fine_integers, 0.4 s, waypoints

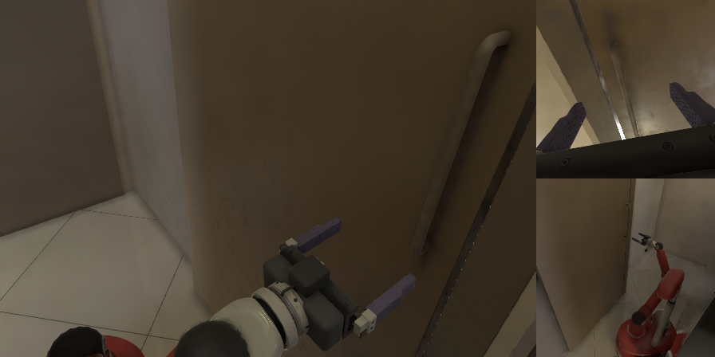R -12 -534 1000, 70 -70 11, 71 71 0, 110. Camera -390 -450 1363, 81 9 -57, 14 -99 4
-1161,-53401,99985,5726,13828,-6385,10971

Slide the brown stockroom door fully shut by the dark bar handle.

done
